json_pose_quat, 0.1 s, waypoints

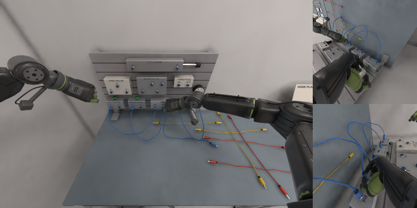R 597 -90 980, 66 -5 -75, -6 99 -12, 3, tips 18 34 106, 18 58 108, 6 45 63, -10 43 57, -22 41 51. L 518 328 1144, 73 29 -61, 7 86 50, 13, tips 18 -27 107, 17 -67 108, 6 -44 75, -10 -40 66, -21 -39 60. Base. Head 0 40. Camera 109 1 1442, 76 0 -65, 0 -100 0
{"right": {"position": [0.597, -0.090, 0.980], "rotation": [0.350, -0.048, 0.934, -0.045], "gripper": 0.003, "thumb": [0.018, 0.034, 0.106], "index": [0.018, 0.058, 0.108], "middle": [0.006, 0.045, 0.063], "ring": [-0.010, 0.043, 0.057], "little": [-0.022, 0.041, 0.051]}, "left": {"position": [0.518, 0.328, 1.144], "rotation": [0.379, 0.136, 0.888, 0.222], "gripper": 0.013, "thumb": [0.018, -0.027, 0.107], "index": [0.017, -0.067, 0.108], "middle": [0.006, -0.044, 0.075], "ring": [-0.010, -0.040, 0.066], "little": [-0.021, -0.039, 0.060]}, "base": [0.000, 0.000, 0.000], "head": [-0.001, 0.700]}

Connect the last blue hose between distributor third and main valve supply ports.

{"right": {"position": [0.598, -0.091, 0.980], "gripper": 0.000, "thumb": [0.018, 0.037, 0.104], "index": [0.019, 0.053, 0.105], "little": [-0.021, 0.041, 0.051]}, "left": {"position": [0.517, 0.328, 1.144], "rotation": [0.380, 0.132, 0.889, 0.219], "middle": [0.006, -0.044, 0.074]}}
